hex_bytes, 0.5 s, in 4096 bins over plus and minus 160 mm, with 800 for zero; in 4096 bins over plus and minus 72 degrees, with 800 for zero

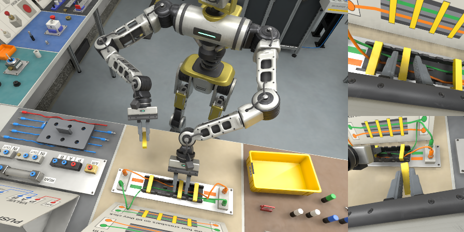R -101 728 415, 5 65 -76, -100 0 -7, 15. L 40 826 248, -11 72 -69, -99 0 17, 34. Base. Camera 877, 2 81 58, 100 -2 0

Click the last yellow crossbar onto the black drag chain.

82872086B7C980082FFFF9887E649F7FA808802B1C800800800
